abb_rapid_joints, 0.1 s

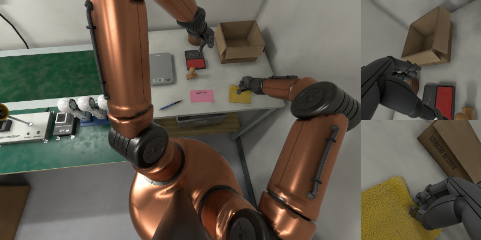R joints -13 76 -2 75 -30 -1 -1, 593 70 812, 1 1 -100, 79 62 2, 1, tips 14 36 102, 19 50 105, 3 50 105, -11 46 103. L joints 6 24 -12 113 -21 3 -2, 512 295 1015, 0 0 -100, -100 0 0, 81, tips 13 10 103, 18 -89 104, 3 -89 105, -11 -90 102. Torso joints 165. Camera 23 35 1528, 28 23 -93, 63 -77 0
T_ROB_R: MoveAbsJ [-12.9,76.5,-1.7,74.8,-29.8,-0.9,-0.5], vmax, fine, tool0;
T_ROB_R: g_MoveTo 1.1;
T_ROB_R: Set_thumb [14.3,36.0,101.6];
T_ROB_R: Set_index [18.6,50.0,105.0];
T_ROB_R: Set_middle [2.9,49.5,104.5];
T_ROB_R: Set_ring [-10.7,45.8,102.5];
T_ROB_L: MoveAbsJ [6.0,23.6,-12.3,113.0,-21.0,3.1,-1.6], vmax, fine, tool0;
T_ROB_L: g_MoveTo 80.6;
T_ROB_L: Set_thumb [12.6,10.3,103.3];
T_ROB_L: Set_index [17.8,-89.0,104.3];
T_ROB_L: Set_middle [3.4,-89.5,105.3];
T_ROB_L: Set_ring [-10.6,-90.1,102.1];
Set_torso [164.8];

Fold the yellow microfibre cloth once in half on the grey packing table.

T_ROB_R: MoveAbsJ [-13.0,76.1,-1.7,75.2,-29.8,-0.6,-0.5], vmax, fine, tool0;
T_ROB_R: g_MoveTo 0.0;
T_ROB_R: Set_thumb [15.1,50.6,94.9];
T_ROB_R: Set_index [16.5,36.1,99.9];
T_ROB_R: Set_middle [3.2,44.1,102.5];
T_ROB_R: Set_ring [-10.7,44.9,102.5];
